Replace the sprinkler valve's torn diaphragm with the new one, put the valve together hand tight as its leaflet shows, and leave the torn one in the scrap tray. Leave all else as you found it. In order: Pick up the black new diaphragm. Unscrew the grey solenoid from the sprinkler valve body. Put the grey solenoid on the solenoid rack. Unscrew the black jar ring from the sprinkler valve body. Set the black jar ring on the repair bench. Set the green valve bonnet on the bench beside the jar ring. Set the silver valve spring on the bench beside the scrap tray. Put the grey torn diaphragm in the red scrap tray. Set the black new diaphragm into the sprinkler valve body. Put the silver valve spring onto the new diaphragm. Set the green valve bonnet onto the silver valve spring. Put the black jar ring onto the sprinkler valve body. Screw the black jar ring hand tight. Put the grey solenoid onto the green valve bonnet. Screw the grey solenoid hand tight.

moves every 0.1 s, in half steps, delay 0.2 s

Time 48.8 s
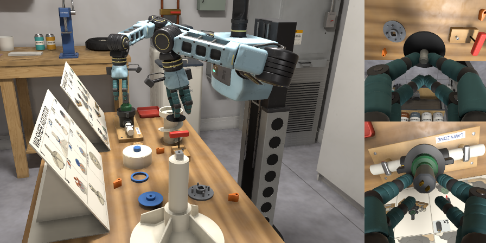C522 R440608584500600500510500400028t519478631i519522631m481521631r481479631e474545653 L504590487520598506472500596006t519509630i519487630m481493630r481504630e565549461

Rt500499500i500496500m500495500r500504500
Ri500501500m500495500r500504500
Rm500495500r500504500
R501498502500496500500m500495500r500504500
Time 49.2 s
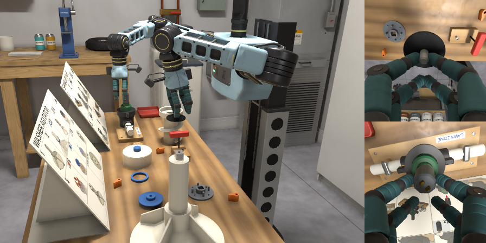C522 R440608584500600500510500400026t519478631i519520631m481515631r481484631e474545653 L504590487520598506472500596006t519509630i519487630m481493630r481504630e565549461

R502498499500482500500m500495500r500504500
R502500496500468500500m500495500r500504500
R504500495498458501500t500499500m500495500r500504500
R504500495498454501500m500495500r500504500
